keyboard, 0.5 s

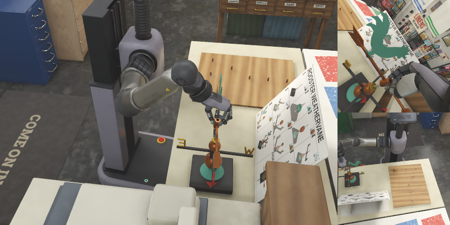R 136 741 773, 1 100 -2, 100 -1 -4, 9, tips 12 28 104, 19 52 105, 5 48 105, -8 36 47. Base. Camera 1799, -1 67 74, 100 1 0

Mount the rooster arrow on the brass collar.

> f2 s1 k3 l1 x9
